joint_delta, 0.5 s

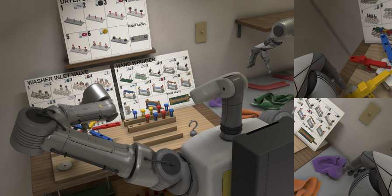R joints 154 118 -123 97 -82 84 -172, 459 -512 251, 0 0 -100, 100 0 0, 104, tips 9 -10 133, 25 112 135, 7 113 135, -11 113 131. L joints 133 89 -122 139 76 -88 120, 527 370 146, 6 1 -100, -63 -78 -5, 15, tips 15 -29 134, 16 -72 136, 6 -48 77, -11 -44 71. Torso joints 540. Base. Camera -627 596 826, 82 -39 -42, -46 -89 -8

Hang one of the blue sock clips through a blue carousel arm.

R501500501499500501500500 L462357549428507619424499t500501500i500501500m500500503r500500500 T499 B500500500
